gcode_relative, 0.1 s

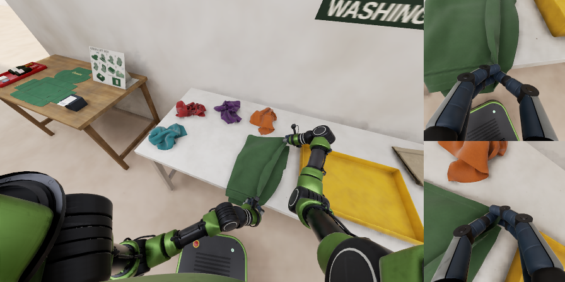R 739 -377 83, 67 1 -74, 32 -91 28, 0, tips 0 -3 145, 12 0 146, -12 8 147. L 330 -167 52, 63 -34 -70, -47 -88 1, 0, tips 0 7 145, 12 1 146, -12 -5 146. Base. Head 8 52. Camera 107 9 790, 61 9 -79, 14 -99 0

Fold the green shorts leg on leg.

T1 G91 G1 X-1.2 Y-5.7 Z-9.2 A-0.9 B-0.4 C0.3 S0.0
T2 G91 G1 X-0.8 Y-0.9 Z-3.3 A0.6 B-0.2 C-0.6 S0.0
